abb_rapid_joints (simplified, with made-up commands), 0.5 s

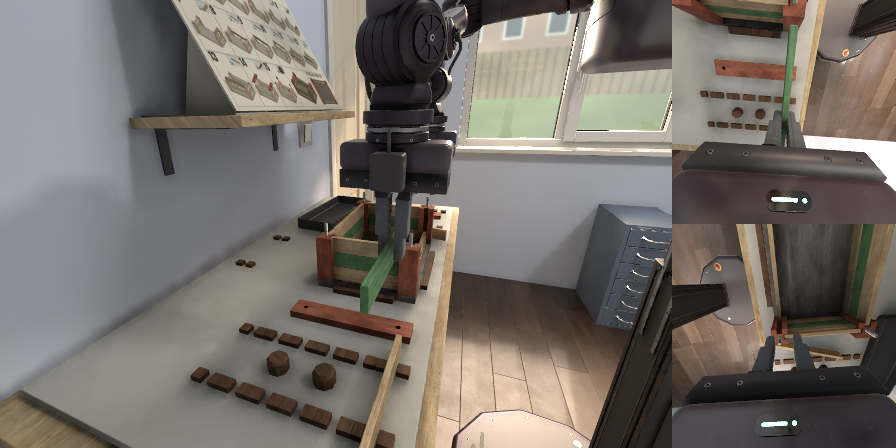R joints 88 9 -110 99 -70 -5 84, 384 15 156, 0 0 -100, 100 9 0, 26. L joints 93 85 -114 118 -71 -10 36, 346 376 170, 1 0 -100, -100 -8 -1, 7. Torso joints 943. Camera 251 702 323, 43 -83 -34, -89 -45 -3
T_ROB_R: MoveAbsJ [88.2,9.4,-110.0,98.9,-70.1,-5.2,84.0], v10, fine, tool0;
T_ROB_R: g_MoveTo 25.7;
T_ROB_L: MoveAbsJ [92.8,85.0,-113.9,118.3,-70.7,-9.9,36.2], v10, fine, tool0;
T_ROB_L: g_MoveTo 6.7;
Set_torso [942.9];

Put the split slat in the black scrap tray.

T_ROB_R: MoveAbsJ [83.6,-6.3,-109.9,84.6,-70.1,-4.9,86.2], v200, fine, tool0;
T_ROB_L: MoveAbsJ [93.0,85.0,-113.8,118.4,-71.0,-9.8,36.4], v10, fine, tool0;
T_ROB_L: g_MoveTo 0.0;
Set_torso [941.3];
